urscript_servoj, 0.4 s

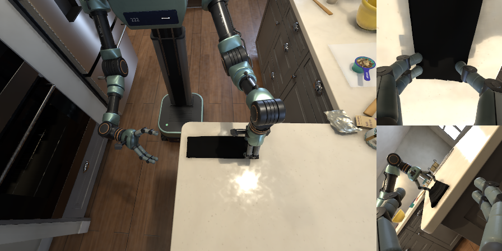R joints 27 -5 54 93 -69 40, 629 33 963, 32 94 7, 62 -15 -77, 109, tips 0 -64 146, 12 62 147, -12 62 147. L joints 43 21 68 16 -110 -8, 605 407 947, 3 0 -100, -100 0 -3, 53, tips 0 35 146, 12 -35 147, -12 -35 147. Torso joints 744. Camera 859 242 1586, -47 -11 -88, -6 99 -9
servoj([0.4767, -0.0928, 0.9464, 1.6218, -1.2038, 0.6944]) # right
rq_move(34) # right
set_thumb([0.000, -0.064, 0.146]) # right
set_index([0.012, 0.062, 0.147]) # right
set_middle([-0.012, 0.062, 0.147]) # right
servoj([0.7484, 0.3662, 1.1795, 0.2879, -1.9181, -0.1477]) # left
rq_move(149) # left
set_thumb([0.000, 0.035, 0.146]) # left
set_index([0.012, -0.035, 0.147]) # left
set_middle([-0.012, -0.035, 0.147]) # left
set_torso([0.744])

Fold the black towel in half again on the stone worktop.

rq_move(33) # right
servoj([0.6909, 0.4089, 1.3719, 0.3664, -1.9203, -0.0874]) # left
rq_move(165) # left
set_thumb([0.000, 0.032, 0.146]) # left
set_index([0.012, -0.030, 0.146]) # left
set_middle([-0.012, -0.031, 0.146]) # left
